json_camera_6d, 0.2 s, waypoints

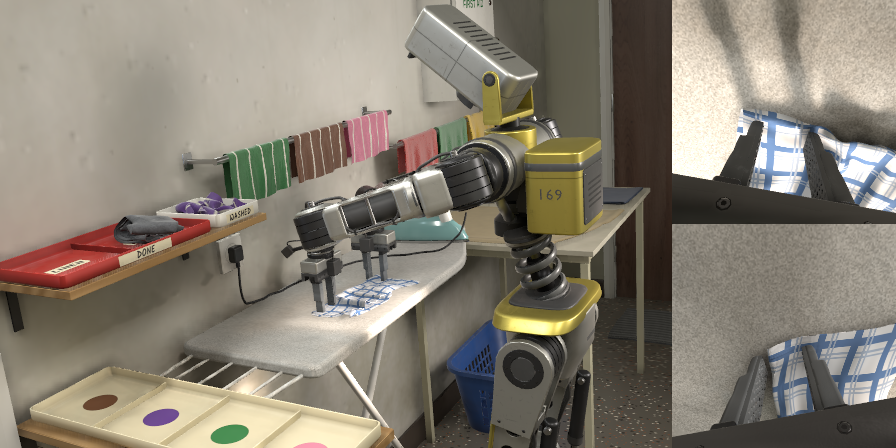R 107 135 2017, 11 97 24, 84 4 -54, 34. L -23 191 1835, 11 97 23, 53 -25 81, 39. Base. Camera 1513, -10 -97 -24
{"right": {"position": [0.107, 0.135, 2.017], "rotation": [0.535, -0.257, 0.805, 0.838, 0.043, -0.544], "gripper": 0.034}, "left": {"position": [-0.023, 0.191, 1.835], "rotation": [-0.840, -0.036, 0.541, 0.531, -0.252, 0.809], "gripper": 0.039}, "base": [0.000, 0.000, 0.000]}

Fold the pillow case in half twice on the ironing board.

{"right": {"position": [0.104, 0.137, 2.021], "rotation": [0.535, -0.257, 0.805, 0.838, 0.043, -0.544], "gripper": 0.034}, "left": {"position": [-0.019, 0.193, 1.834], "rotation": [-0.840, -0.036, 0.541, 0.532, -0.252, 0.809], "gripper": 0.039}, "base": [0.000, 0.000, 0.000]}
